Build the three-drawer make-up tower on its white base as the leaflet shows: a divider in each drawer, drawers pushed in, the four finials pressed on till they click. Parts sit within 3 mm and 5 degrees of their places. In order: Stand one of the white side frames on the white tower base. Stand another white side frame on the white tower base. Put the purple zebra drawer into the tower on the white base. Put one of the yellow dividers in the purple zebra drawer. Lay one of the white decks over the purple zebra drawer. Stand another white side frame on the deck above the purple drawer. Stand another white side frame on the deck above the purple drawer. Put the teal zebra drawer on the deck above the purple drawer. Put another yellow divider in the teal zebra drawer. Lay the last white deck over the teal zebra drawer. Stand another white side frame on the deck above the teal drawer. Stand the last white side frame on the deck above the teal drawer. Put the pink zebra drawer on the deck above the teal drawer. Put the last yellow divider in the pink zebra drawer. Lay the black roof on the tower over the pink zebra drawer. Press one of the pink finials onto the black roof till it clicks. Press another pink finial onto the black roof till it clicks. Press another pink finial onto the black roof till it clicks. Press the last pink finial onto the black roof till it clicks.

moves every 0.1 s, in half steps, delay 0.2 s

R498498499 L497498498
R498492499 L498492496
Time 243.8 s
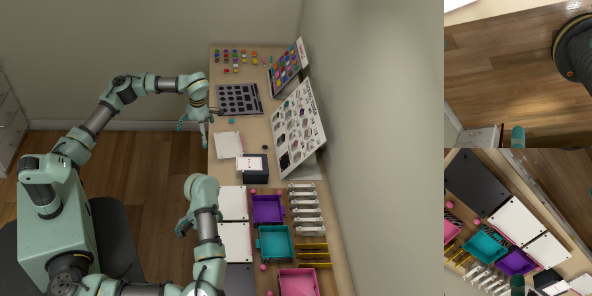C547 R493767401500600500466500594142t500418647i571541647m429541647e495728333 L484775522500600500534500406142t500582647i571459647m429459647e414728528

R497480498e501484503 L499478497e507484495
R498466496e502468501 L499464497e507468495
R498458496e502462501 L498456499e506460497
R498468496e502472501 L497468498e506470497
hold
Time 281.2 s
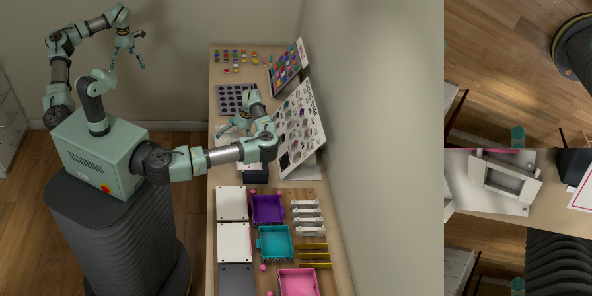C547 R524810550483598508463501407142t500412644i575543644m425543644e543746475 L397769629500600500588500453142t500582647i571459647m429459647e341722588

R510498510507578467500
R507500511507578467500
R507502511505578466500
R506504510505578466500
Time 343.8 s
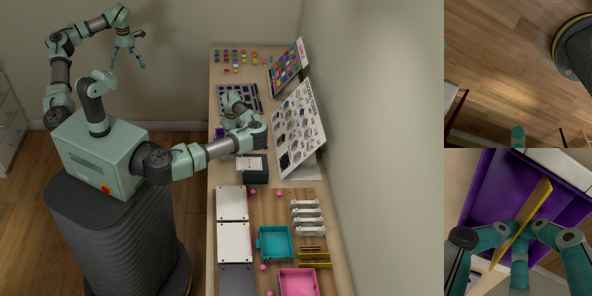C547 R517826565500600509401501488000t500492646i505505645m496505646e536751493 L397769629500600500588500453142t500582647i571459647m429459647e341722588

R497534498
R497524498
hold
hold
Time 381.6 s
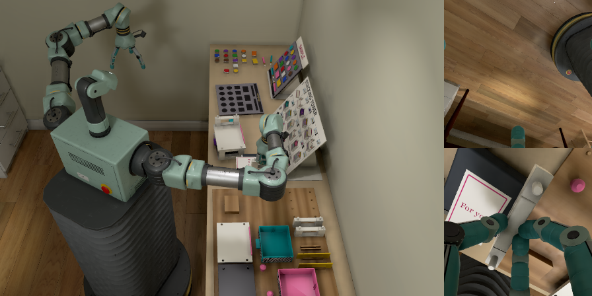C547 R551806512502599511507511401007t500480646i507505643m496506644e545744433 L397769629500600500588500453142t500582647i571459647m429459647e341722588

R404494595503498499500t500534477i481481483m520473475
R407494594503498499500
R409496591503496499500
R415498585i482481484m519473476
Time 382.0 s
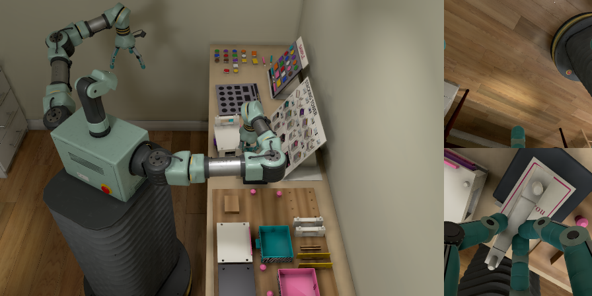C547 R534805529502599512508512401007t500480646i507505643m496505644e547742451 L397769629500600500588500453142t500582647i571459647m429459647e341722588

R432506567503498499500
R453516547
R474516522i484481484m519472476
hold
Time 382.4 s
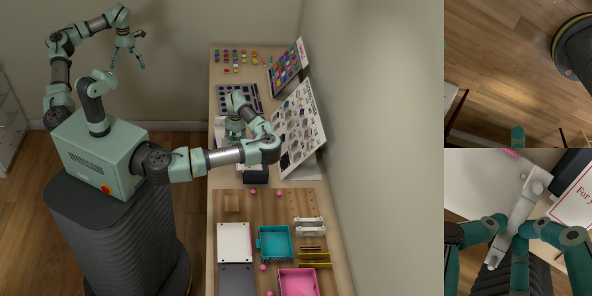C547 R520806544502599513509512401007t500480646i507505643m496505644e545742469 L397769630500600500588500453142t500582647i571459647m429459647e341722588

hold
Rt500535476i485481485m518472477
hold
R498498499
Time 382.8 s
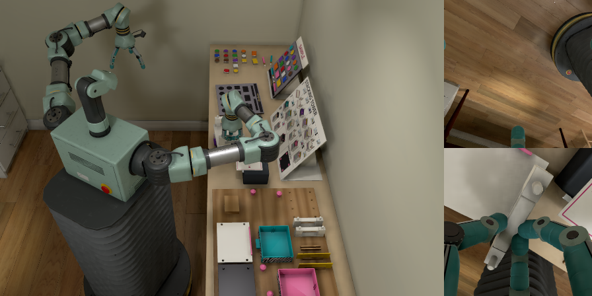C547 R518808546502599513509513401007t500480646i507505643m496505644e544743473 L397769629500600500588500453142t500582647i571459647m429459647e341722588

hold
Ri486480486
R499498497
hold
Rt500535475i486480486m517472478
hold
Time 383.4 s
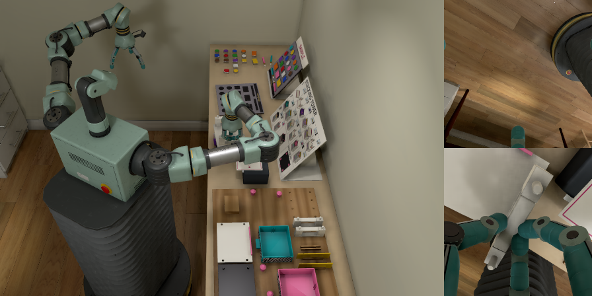C547 R518808546502599513509513401007t500480646i507505643m496505644e544743473 L397769629500600500588500453142t500582647i571459647m429459647e341722588

hold
R502508497499500497500
R502518497i487479486m517473478
R500522496499500497500
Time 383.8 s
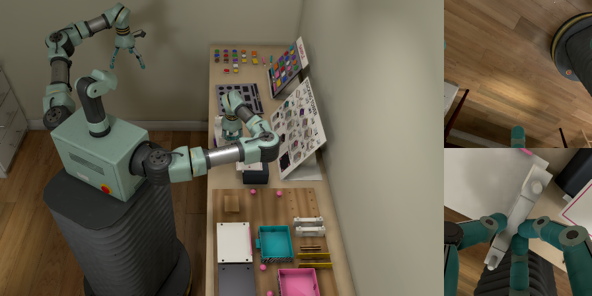C547 R518808546502599513509513401007t500480646i507504643m496505644e544743473 L397769629500600500588500453142t500582647i571459647m429459647e341722588

R499518497
R499514497501500498500i488479487m516473479
R498514499
R499514497
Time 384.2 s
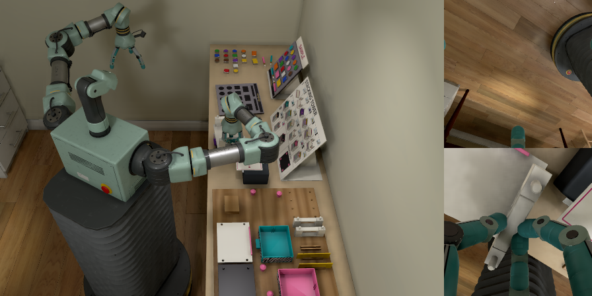C547 R519812545504599513510512401007t500480646i507504643m496505644e544745473 L397769629500600500588500453142t500582647i571459647m429459647e341722588

R499514497
hold
hold
hold
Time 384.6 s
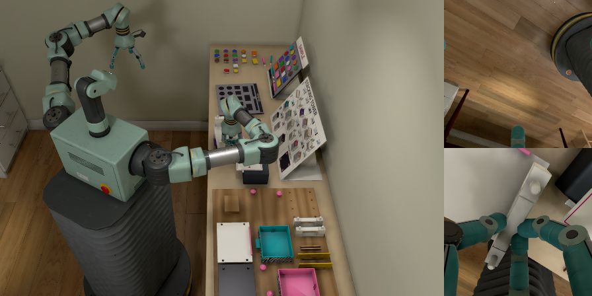C547 R518814545504599513510513401007t500479646i507504643m496504644e544746473 L397769629500600500588500453142t500582647i571459647m429459647e341722588

hold
R504492498t500537474m516474480
R501478498
R501464498
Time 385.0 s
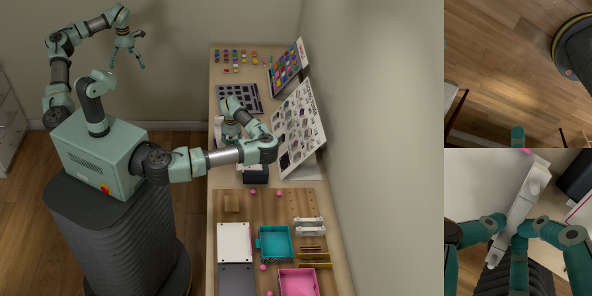C547 R518814545504599513510513401007t500479646i507503643m496504644e544747473 L397769629500600500588500453142t500582647i571459647m429459647e341722588

R499460497
R500468496499500506500
R502482497499502511500
R501492498499502511500
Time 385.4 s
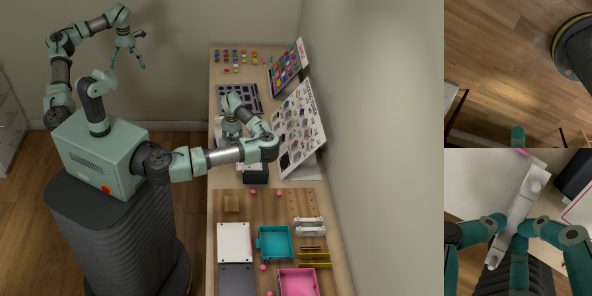C547 R519809545504599513510513401007t500479646i507504643m496504644e544744473 L397769630500600500588500453142t500582647i571459647m429459647e341722588

R501496498
Re499496506
hold
hold
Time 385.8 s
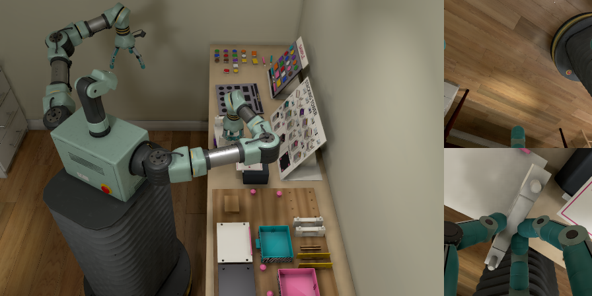C547 R519808545499599512508512401007t500479646i507504643m496504644e544744472 L397769629500600500588500453142t500582647i571459647m429459647e341722588

hold
hold
hold
R497498498500500493500
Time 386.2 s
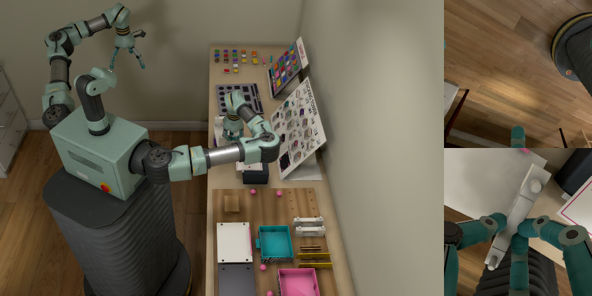C547 R519808545499599512508512401007t500479646i507504643m496504644e544743472 L397769629500600500588500453142t500582647i571459647m429459647e341721588

R496500500500502488500
R494508499
R496516500t500537473i488479487m515474480
R497522498499500497500
R499520497
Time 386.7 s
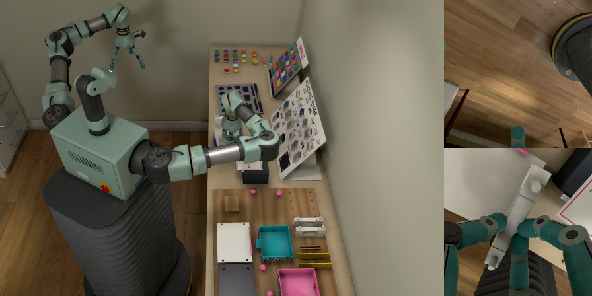C547 R519808545504599512508512401007t500479646i507504643m496504644e544743473 L397769629500600500588500453142t500582647i571459647m429459647e341721588

R501516498
R499514497
R499512497
R499512497
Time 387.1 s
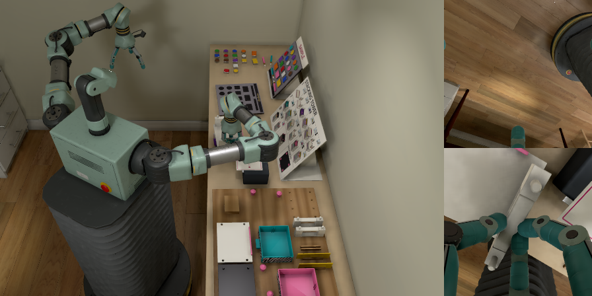C547 R518812545505599512508511401007t500479646i508504643m496504644e544745474 L397769629500600500588500453142t500582647i571459647m429459647e341721588

R499508497
hold
hold
R498498499t500529482i488486490m514481485
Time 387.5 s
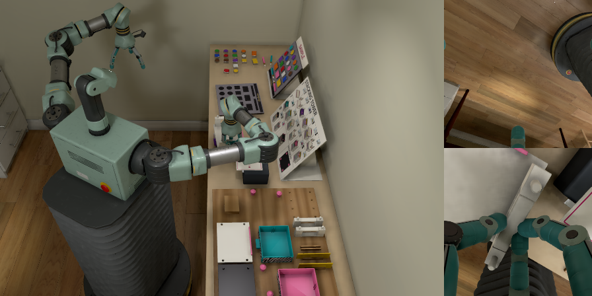C547 R519815545505599512508511401007t500479646i508504643m496504644e544746474 L397769629500600500588500453142t500582647i571459647m429459647e341721588

Rt500511495i497494497m505494496
R498496499t500499500i501500500m499500500
R499494497t500498500i502501500m498501500
R498488499t500497500i503501500m497501500
R500480500t500497499i504502500m496501499
R498464499t500488500i517509502m479510501
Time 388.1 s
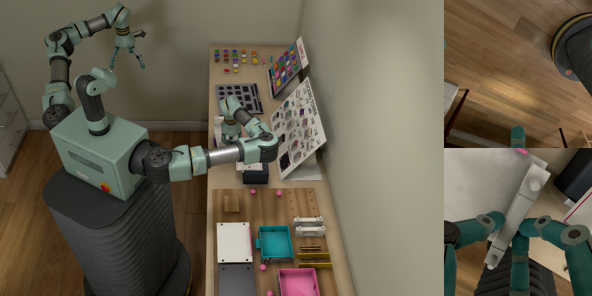C547 R518815545505599512508511401012t500476646i509505644m495506644e544746474 L397769629500600500588500453142t500582647i571459647m429459647e341721588

R499450497t500480500i524514503m472514502
R502436488500502500500t500475500i528516502m469516502
R507434472500508500500t500477500i525515501m474514501
R517452445499522502500t500487500
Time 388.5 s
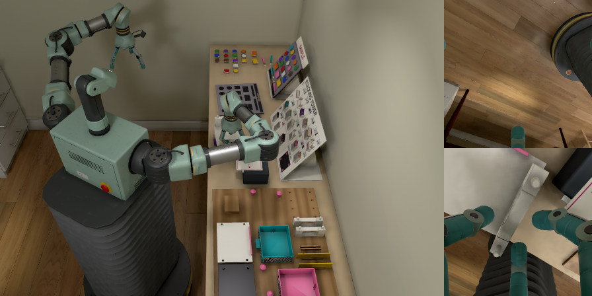C547 R518808545505599512508511401050t500461647i526515646m475516646e544743474 L397769629500600500588500453142t500582647i571459647m429459647e341721588

R526476418498534503500t500496500
R534498393498546503500t500501500
R539508379500550504500t500502500
R540516373500554504500
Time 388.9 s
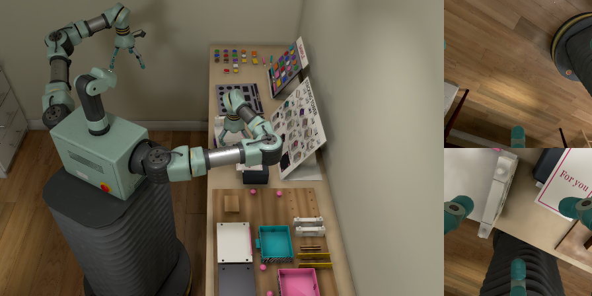C547 R522801535505599511494511401091t500444646i546526646m454527646e545739466 L397769630500600500588500453142t500582647i571459647m429459647e341721588

R540518373497554505500
R539518372497554505500
R539516372497554505500
R540516371498554503500
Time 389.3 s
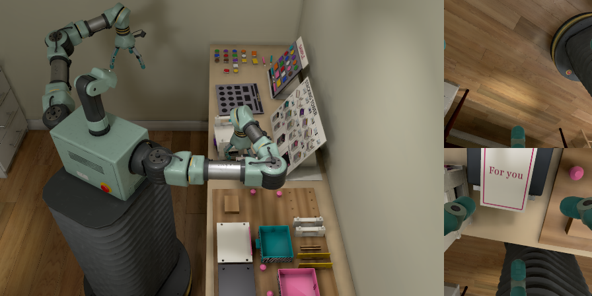C547 R529804513506599508462510408091t500446646i546527646m454527646e547742444 L397769629500600500588500453142t500582647i571459647m429459647e341721588

R541516372498552503500
R540516373497552505500
R540516373497552505500
R539516372497554505500
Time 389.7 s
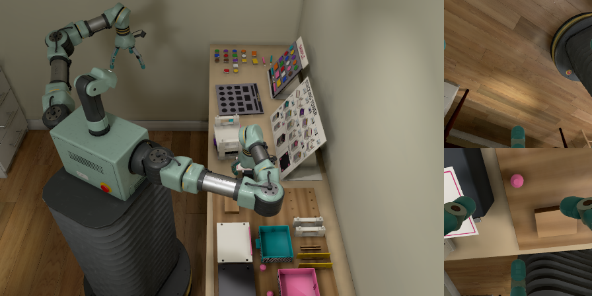C547 R537808491505600506434508425091t500446646i546527646m454527646e542745420 L397769629500600500588500453142t500582647i571459647m429459647e341721588

R540516373496554502500e438510400
R540514373496554502500e435510408
R540516373498554503500e433514416
R539514372498554503500
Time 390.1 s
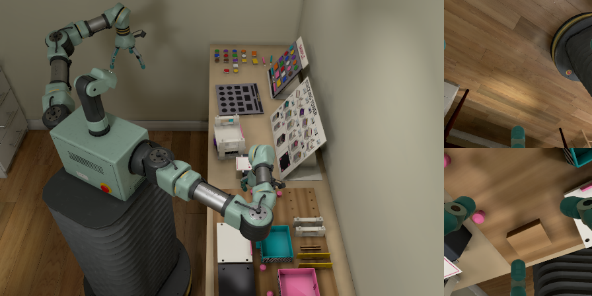C547 R544811468504600503413505451091t500446646i546527646m454527646e531746399 L397769629500600500588500453142t500582647i571459647m429459647e341722588

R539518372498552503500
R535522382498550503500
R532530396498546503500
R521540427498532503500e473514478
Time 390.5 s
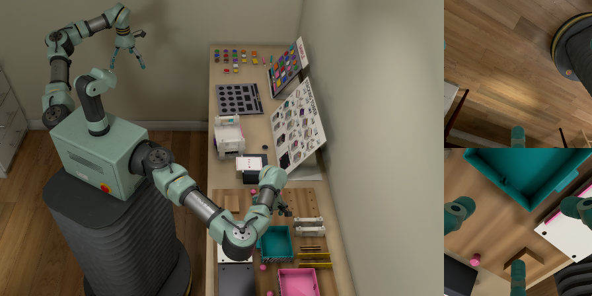C547 R552814446502600501402502481091t500446646i546527646m454527646e519748385 L397769629500600500588500453142t500582647i571459647m429459647e341721588

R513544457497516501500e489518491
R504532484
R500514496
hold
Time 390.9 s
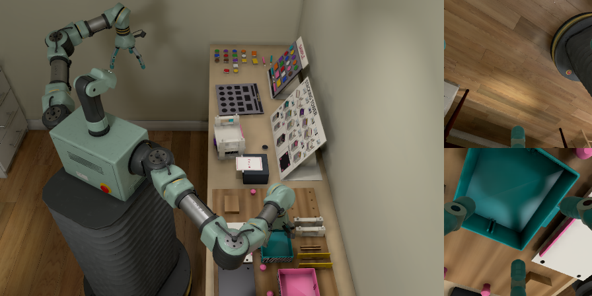C547 R556822434500600500400500499091t500446646i546527646m454527646e513750379 L397769629500600500588500453142t500582647i571459647m429459647e341722588

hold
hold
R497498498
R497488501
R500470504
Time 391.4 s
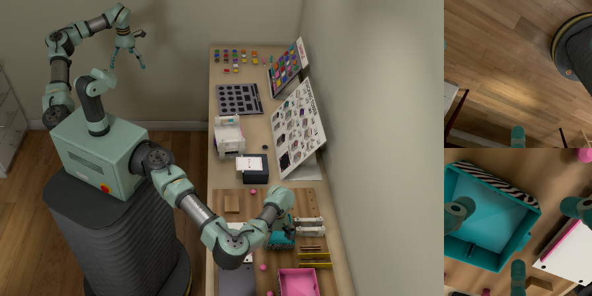C547 R556823434500600500400500499091t500446646i546527646m454527646e513750379 L397769629500600500588500453142t500582647i571459647m429459647e341722588

R505458519
R510460538
R514478552500498500500
R517500556500496500500
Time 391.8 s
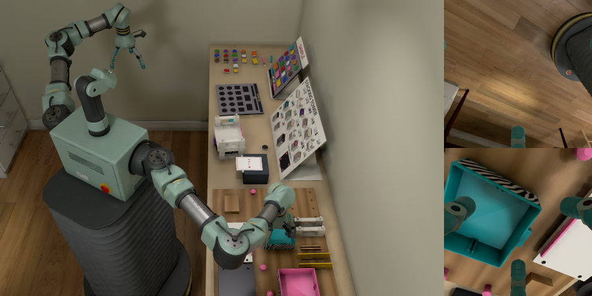C547 R556819435500600500400500499091t500446646i546527646m454527646e513749380 L397769629500600500588500453142t500582647i571459647m429459647e341722588

R513522546
R507534532
R501532514
R498518503503500499500e507508508
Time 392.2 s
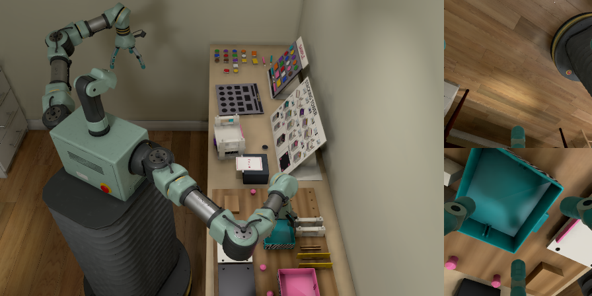C547 R559818444500600499400500497091t500446646i546527646m454527646e520748386 L397769629500600500588500453142t500582647i571459647m429459647e341722588

Re502508504
hold
hold
hold
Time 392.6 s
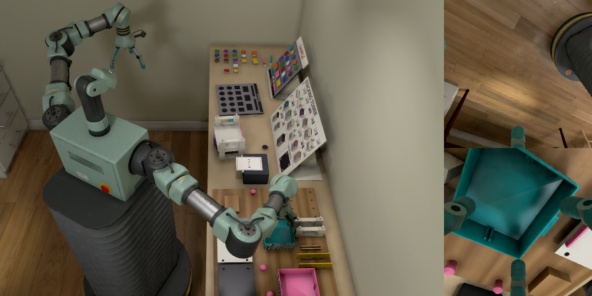C547 R560823446500600500400500497091t500446646i546527646m454527646e522750387 L397769629500600500588500453142t500582647i571459647m429459647e341721588

hold
R498496499
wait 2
R497514501
R497530501498500499500
R497538501
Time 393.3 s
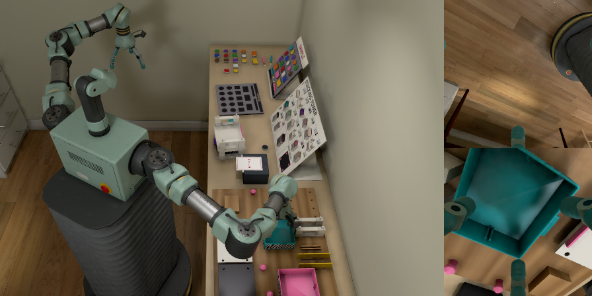C547 R560823446500600501400500497091t500446646i546527646m454527646e522750387 L397769629500600500588500453142t500582647i571459647m429459647e341722588

R497536501
R498532499
R498528499
R498516499
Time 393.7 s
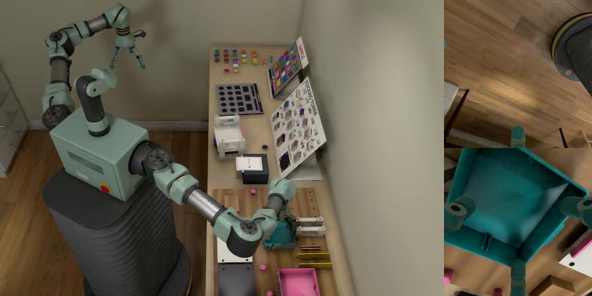C547 R560829446500600500400500497091t500446646i546527646m454527646e523750389 L397769629500600500588500453142t500582647i571459647m429459647e341722588

hold
hold
R498498499
hold
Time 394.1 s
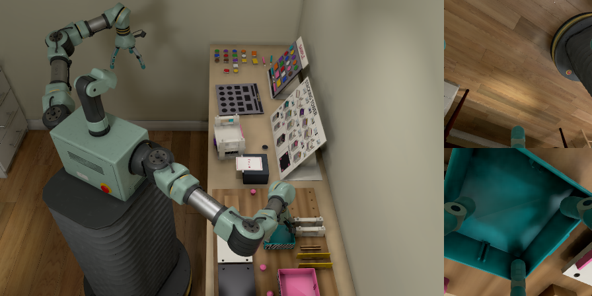C547 R560833446500600500400500497091t500446646i546527646m454527646e524751390 L397769629500600500588500453142t500582647i571459647m429459647e341722588

Rt500496500i504502500m496502500
Rt500488500i511506500m489506500
Rt500487500i512507500m488507500
Rt500490500
Ri507503500m493503500
Rt500494499i508504499m492503499
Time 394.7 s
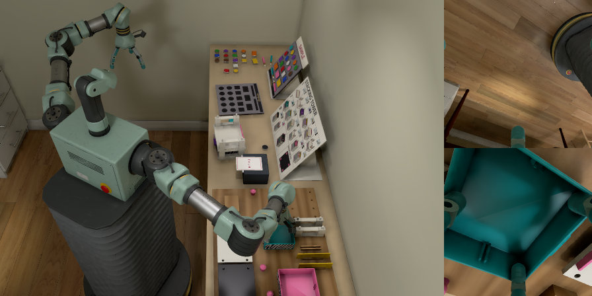C547 R560833446500600500400500497108t500437647i553531647m447531647e524751390 L397769629500600500588500453142t500582647i571459647m429459647e341722588

R498494499t500493499i509505499m491504499
R498486499i510505498m490505498
R498476499t500492499i511506498m489505498e498504499
R497460501t500491498i512507497m488506497e496502495
R497442501t500490498i513507497m487507497e496496495
R496422500t500489498i514508496e496490495
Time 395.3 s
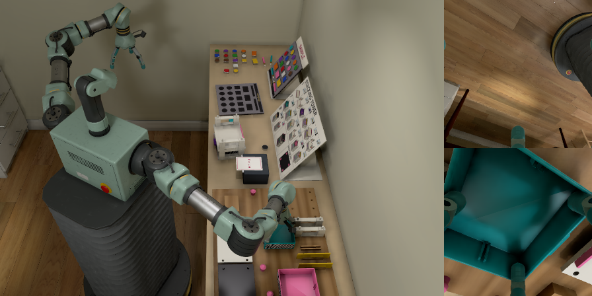C547 R560832446500600500400500497109t500436647i554531648m446531648e524751389 L397769629500600500588500453142t500582647i571459647m429459647e341722588

R497406501t500488497i515508495m486508496e498484496
R494408510t500486497i516509495m485509496e502488501
R490422522t500485497i517510495m484509496
R485446535t500484497i518511495m483510495
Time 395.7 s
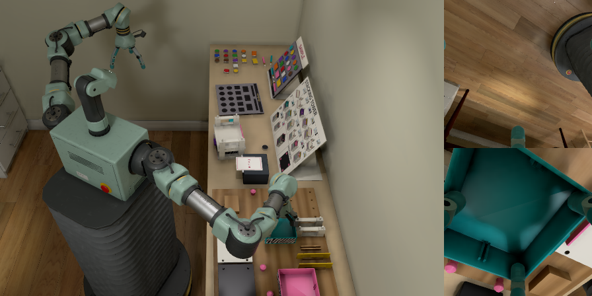C547 R560820446500600500400500497109t500436647i553531648m446531648e522749387 L397769629500600500588500453142t500582647i571459647m429459647e341721588

R483470538t500483496i519511494m482511494
R486486529t500483496i520512493m481511494
Ri521513493m480512493
Rt500482496i522514493m479513493
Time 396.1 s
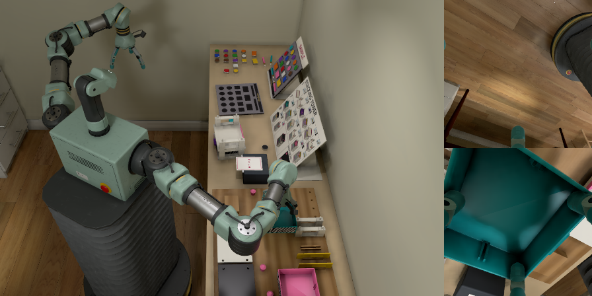C547 R558809451500600500400500497109t500435647i554530648m446530648e524748389 L397769629500600500588500453142t500582647i571459647m429459647e341721588

R498496499i523515492m478514492
Rm477514492
Rt500481495i524516491m476515491
Rt500480494i525516490m475515490
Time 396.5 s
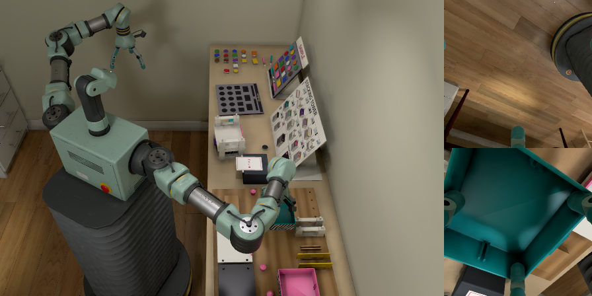C547 R557809453500600500400500497109t500436647i554530648m446531648e525748390 L397769629500600500588500453142t500582647i571459647m429459647e341721588

Ri526517490m474516490
Rt500479494i527517489m473516490
Rt500478494i528518489m472516489
Rt500477494i529518488m472517489
Rt500477493i530518487m471517488
Rt500476493i531519487m470518488
R496496502i532519486m469518487
R485492522t500475493i533519486
R473486547500498500500i534520485m468518486
R460480578i535520484m467519485
